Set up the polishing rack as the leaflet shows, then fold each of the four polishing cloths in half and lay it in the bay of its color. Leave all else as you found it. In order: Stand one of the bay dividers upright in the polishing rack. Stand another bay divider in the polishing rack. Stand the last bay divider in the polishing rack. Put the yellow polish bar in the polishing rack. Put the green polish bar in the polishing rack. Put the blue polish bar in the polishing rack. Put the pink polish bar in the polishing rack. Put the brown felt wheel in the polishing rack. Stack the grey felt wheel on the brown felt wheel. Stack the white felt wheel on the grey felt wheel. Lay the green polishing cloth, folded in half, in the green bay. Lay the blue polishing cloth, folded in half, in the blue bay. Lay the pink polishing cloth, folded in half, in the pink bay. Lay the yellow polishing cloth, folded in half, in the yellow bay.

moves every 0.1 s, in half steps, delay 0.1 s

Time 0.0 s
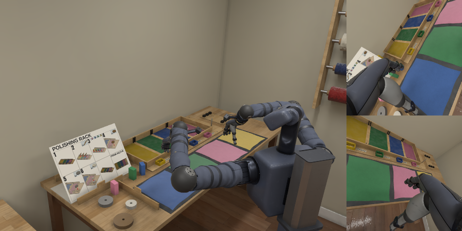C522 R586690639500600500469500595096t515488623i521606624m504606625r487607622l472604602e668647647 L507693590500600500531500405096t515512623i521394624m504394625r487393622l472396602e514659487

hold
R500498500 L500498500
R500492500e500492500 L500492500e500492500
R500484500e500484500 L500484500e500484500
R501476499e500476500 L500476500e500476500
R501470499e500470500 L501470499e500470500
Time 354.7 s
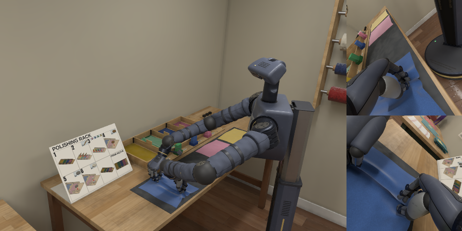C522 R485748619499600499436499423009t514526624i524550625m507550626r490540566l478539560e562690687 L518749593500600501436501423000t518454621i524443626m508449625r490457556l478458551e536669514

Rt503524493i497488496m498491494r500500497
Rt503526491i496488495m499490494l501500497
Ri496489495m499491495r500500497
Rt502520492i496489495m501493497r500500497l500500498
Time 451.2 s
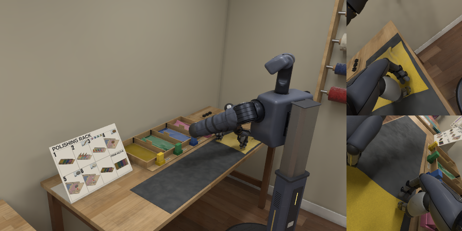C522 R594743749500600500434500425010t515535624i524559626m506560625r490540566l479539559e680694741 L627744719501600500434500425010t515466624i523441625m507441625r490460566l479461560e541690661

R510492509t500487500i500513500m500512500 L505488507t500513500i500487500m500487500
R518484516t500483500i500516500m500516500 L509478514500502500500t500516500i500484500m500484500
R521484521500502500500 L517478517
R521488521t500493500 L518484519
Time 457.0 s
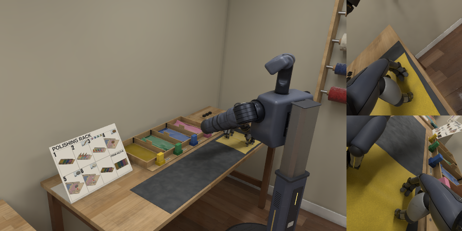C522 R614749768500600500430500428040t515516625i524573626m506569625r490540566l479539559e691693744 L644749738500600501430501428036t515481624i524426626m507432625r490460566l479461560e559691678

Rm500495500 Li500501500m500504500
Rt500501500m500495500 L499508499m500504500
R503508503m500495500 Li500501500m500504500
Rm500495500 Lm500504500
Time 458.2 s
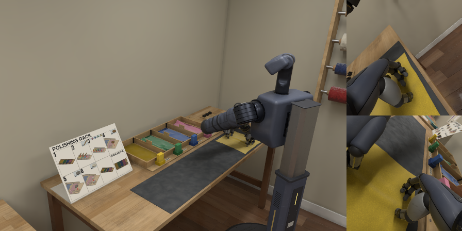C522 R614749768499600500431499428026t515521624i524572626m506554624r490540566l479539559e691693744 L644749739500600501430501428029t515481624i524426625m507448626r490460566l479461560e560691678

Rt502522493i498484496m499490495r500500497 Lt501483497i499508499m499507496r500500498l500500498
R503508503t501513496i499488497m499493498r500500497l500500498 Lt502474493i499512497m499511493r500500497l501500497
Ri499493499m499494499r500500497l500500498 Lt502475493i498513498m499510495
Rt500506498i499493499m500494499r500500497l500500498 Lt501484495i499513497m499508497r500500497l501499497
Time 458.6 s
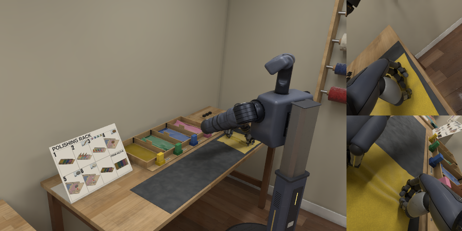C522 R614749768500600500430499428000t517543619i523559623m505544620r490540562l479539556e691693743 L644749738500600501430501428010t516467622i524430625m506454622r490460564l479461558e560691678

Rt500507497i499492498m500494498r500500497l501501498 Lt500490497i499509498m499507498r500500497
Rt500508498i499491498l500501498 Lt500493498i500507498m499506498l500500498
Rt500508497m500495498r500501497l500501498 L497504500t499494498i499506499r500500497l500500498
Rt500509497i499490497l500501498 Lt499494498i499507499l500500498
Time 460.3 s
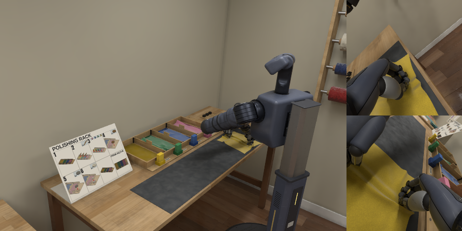C522 R614749768499600500430499428000t517546624i523558625m506543624r490541566l478539559e691693744 L644749738500600501430501428000t518451619i523445623m505461620r490457556l478458551e560691678

R500498500t498497499i500502500m501506501 L499496499t499498499i500501500m500498501r500500501l500500501
R501494501t498484501i500509501m501519503 L497490497t498515504i501489502m502482505r500503503l501501504
R502490504t498473501i501517500m501529502 L496488496t497530505i502480502m502469505r500502505l501502507
R505490507t497471502i500516500m502531503r500500501 L495490493t497534505i502478501m502462505r500502508l500502504
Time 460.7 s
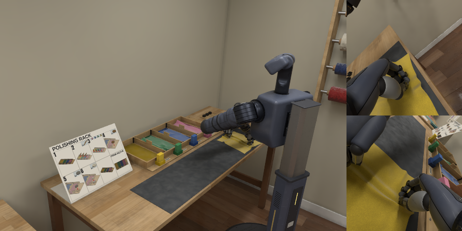C522 R614748768500600500430499428001t517541624i523563626m506553625r490541566l478539559e692693744 L644748738500600501430501428000t518456620i523440624m506454623r490459558l479459553e559691678

R505494507t499481500m500518500 L497494495i500485501m500476501
Rm499508499 L497498497m499482500r500500504l500500502
R501500501m499502499 Li499498500m499493499r500500502
Ri500501500 Lm500497500
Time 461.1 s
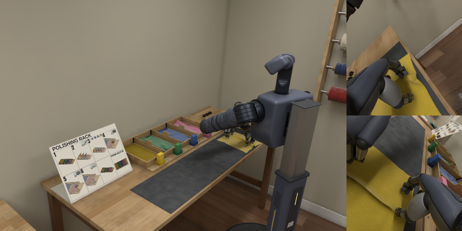C522 R614747770499600500430499428043t515518625i524576625m507576626r490541566l478539559e692692744 L643747737500600501430501428048t515485624i524421626m507423625r490460565l478461557e558691678

Lm500501500l500500501
L500500500
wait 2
R500498500 L500498500
R500494500 L500494500
R500492500 L501490499
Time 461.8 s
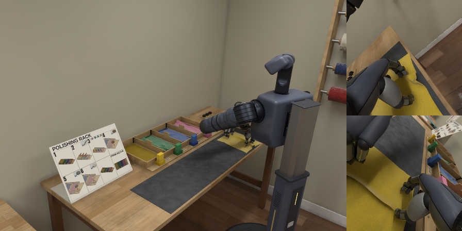C522 R615747770499600500430499428045t515516625i524577625m506577625r490541566l478539559e692692744 L643746737500600501430501428051t515486624i524421625m506420625r490460566l478460559e558690678

R499490499 L501488499
R499492499 L500492500
hold
hold
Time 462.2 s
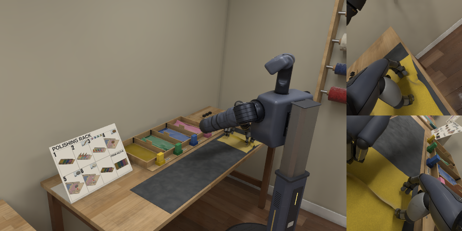C522 R615745770499600500430499428045t515516625i524577625m506577625r490541566l478539559e692692745 L643744737500600501430501428051t515486624i524421625m506420625r490460566l478460559e557690678

R501498501t500494500i500505500m500506500 L501500501t500506500i500494500m500494500
R504498501t500491500i500509500m500509500 L503500505t500508500i500491500m500492500
R506500503500502500500 L505502507500502500500
R509504502 L503506508
R507508504500502500500 L503510508499502501500i500499500
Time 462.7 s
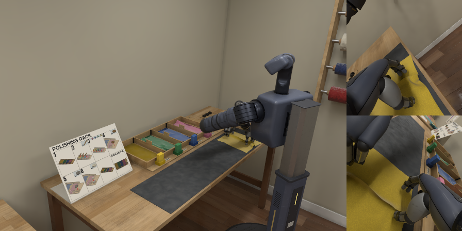C522 R615745770499600500430499429062t515509625i524586625m506585625r490541566l478539559e693692745 L644745738500600501430501429066t515493624i524413625m506413625r490460566l478460559e559690679

R504510501 L503510505
R503510500501502499500 L500512503500502500500
R501508501 L500512500
R500506500500502500500 L500508500
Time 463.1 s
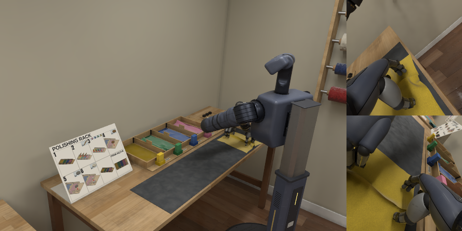C522 R616747770500600500429500430063t515508625i524586625m506586625r490541566l478539559e694693744 L644747739500600500429500430067t515494624i524412625m506412625r490460566l478460559e560690679

R500504500 L500506500500502500500
R500502500
hold
hold
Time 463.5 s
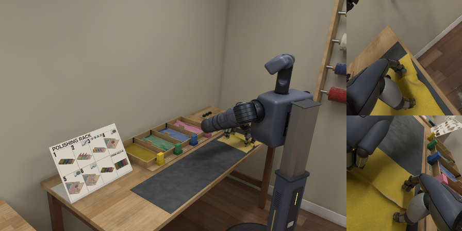C522 R616748771500600500428500430063t515508625i524586625m506586625r490541566l478539559e694693744 L644748739500600500428500431067t515494624i524412625m506412625r490460566l478460559e560690679

hold
R499502499t500509500i500491500m500492500 Lt500490500i500509500m500508500
R498502496t500512500i500488500m500488500 L501500499t500487500i500513500m500512500
R497500495t500512500i500488500m500488500 Lt500487500i500512500m500512500
Rt500505499i500498500m500497499r500500499 Lt500497500i500501500m500501500
R497500497t500501500i500498500m500498500 Lt501490499i499504500m500504499r500500498l501500499
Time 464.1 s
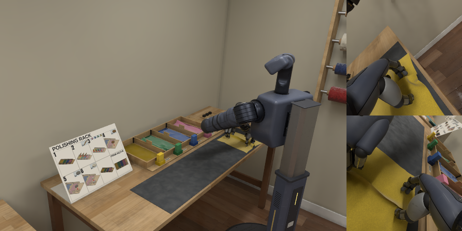C522 R616748770500600500428500430040t515519625i524574625m506574625r490541566l478539559e694693744 L644748739500600500428500431043t515482624i524424625m506424625r490460566l478460559e560690679

R499500499t500503499i500497499m500497499 Lt500498500i500503500m500503500r500500501l501501501
Rt501513498i499491499m500492499r500500498l501501498 Lt500501500i500501500m500501500r500500501
Rt500503500i500498500m500499500r501500500l501500500 Lt500492499i500506499m500505499r500500499l500500499
Rt500510498i500495499m500496499r500500499l500500499 Lt501483496i499509498m500509497r500500497l500500497
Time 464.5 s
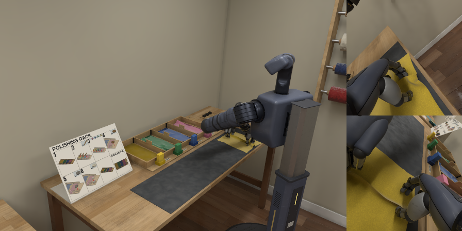C522 R616748770500600500428500430033t515523624i523571625m506571624r490541565l479539559e693693744 L644748739500600500428500431038t515479624i524426625m506426625r490460566l479461560e560690679

Rt499494501i501504501m500504501r500500501l500500501 Lt502478495i499512498m499511497l501500497
Rl500500501 Lt499507502i501497501m500498502r500500502l500500502
Ri500504501 Li501493502m500494503r500500502l500500502
hold
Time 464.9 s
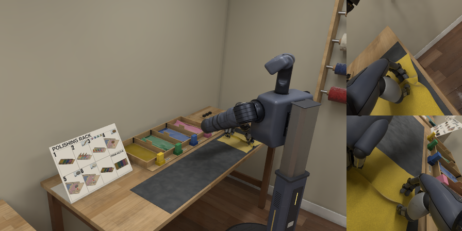C522 R616748770500600500428500430032t515524624i524571625m506572625r490541565l479539559e693693744 L644748739500600500428500431013t517463621i523435624m506434623r490460564l479461557e560690679

Ll500500501
Rt500499500 Lt500502500
hold
hold
hold
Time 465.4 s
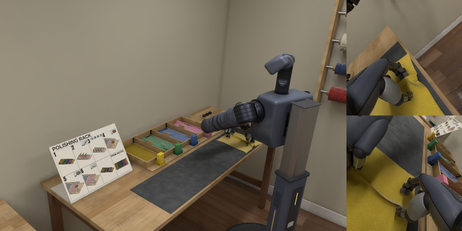C522 R616748770500600500428500430037t515521624i524573625m506573625r490541566l479539560e693693744 L644748739500600500428500431036t515479625i524428626m506428626r490460566l479461560e560690679

R500504500 L500502500
R500506500 L500506500
R499506499 L499506499
R499506499 L499508499m500499500
R500506500
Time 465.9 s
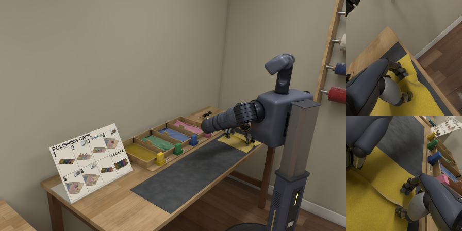C522 R616749770500600500428500430037t515521624i524572625m506573625r490541566l479539560e693693744 L644749739500600500428500431036t514479625i524428626m506428625r490460566l479461560e560691679

Ri500501500
Lt501500500i500499500m500499500
Ri500502500
hold
Ri500501500m500500501 Lt501499500i500501500
Rt501505500i500496500m500495500 Lt501494500i500505500m500504500
R500508500 L500506500m500505500
Rm500495500 Li500505500
R501506501t500501500i500496500m500495500 Lt500493499i500506499m500505500
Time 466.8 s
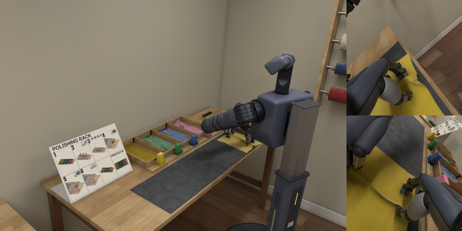C522 R616749770499600500428500430034t515521624i524569625m506570625r490541566l479539560e693693744 L644749739500600500428500431032t515477625i524429626m506431625r490460566l479461560e560691679

Ri500496500m500495500 Lt500493499i500507499m500505500
Ri500496500m500494500 L499506499m500505500
Ri500496500m500499500 Lt500499500i500505500m500505500
Ri500496500 Li500504500m500505500
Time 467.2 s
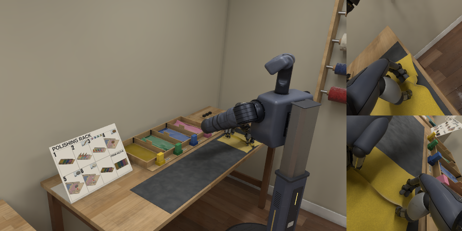C522 R615748769499600500429500430030t515521625i524564625m507567626r490541566l479539560e693693744 L644749739500600500428500430023t514474625i524436625m506437625r490460566l479461560e560691679

R504508501i500496500 Li500504500m500505500
Ri500496500 Li500505500m500505500
Ri500495500 Li500505500m500505500
Ri500495500 L497508500i500505500m500506499
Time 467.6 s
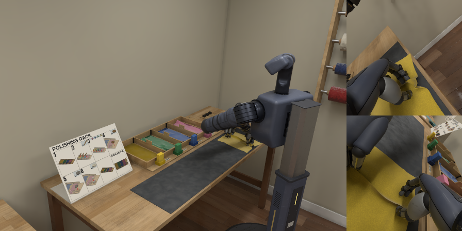C522 R615749769499600500428499430028t515521624i524562626m507568626r490541566l479539560e693694743 L644749739500600500428500431020t514476625i524440625m506441626r490460566l479461560e560691679

Rt500502500i500498500m500499500 Li500505500m500501499
Rt501512498i499494498m500494498r500500499l500500499 Li500505500
Rt502522495i498490496m499489496r500500497l500500497 Li500506500
Rt502527492i498486495m499487495 L499508499t501492499i499504499m500502500
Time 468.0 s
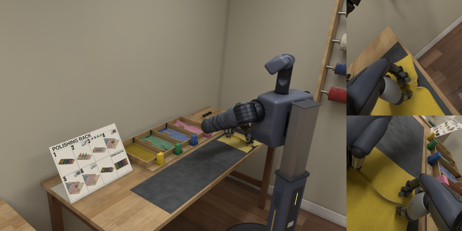C522 R615748769499600500428499430020t515527624i524560626m506565625r490541565l479539559e693694743 L644749739500600500428501431017t515476625i524444626m506443625r490460566l479461560e560691679

R503506503i498487495m499490496r500500497l501500497 Lt502481495i498508496m500508497r500499498l500500498
Rt501513495i498489496m500494498r500500497l501501498 Lt503473491i496512494m499512495r500500497l501500497
R501506501t501512496i498489496m500495499l501501498 L497506497t502475491i497512495m499512495
Ri498488496r500500497l500500498 Lt502482493r500500497l501499497
